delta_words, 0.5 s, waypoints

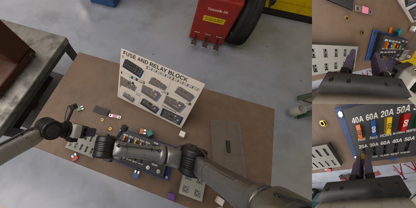R -185 721 47, -1 100 0, 95 1 -32, 8. L -314 696 132, 49 87 10, 85 -45 -25, 43. Base. Head -11 69. Camera 1660, 0 93 36, 100 0 0

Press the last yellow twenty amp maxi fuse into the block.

R right 1 down 7 tipaway 0 close 8 L left 49 down 27 away 70 tipnear 24 ccw 52 tipleft 7 close 5 B500500500 E500500
